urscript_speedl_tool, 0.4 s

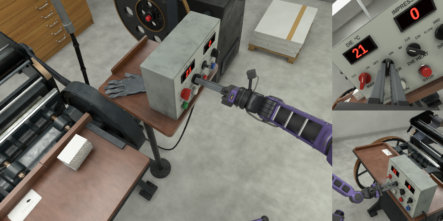R 67 592 524, -85 0 53, 42 62 67, 10. Camera 1764, -7 82 56, 100 8 0

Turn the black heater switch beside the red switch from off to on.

speedl(in_tool([0.000, 0.000, 0.000, 0.00, 0.00, 0.26]), a=5)
rq_move(253)
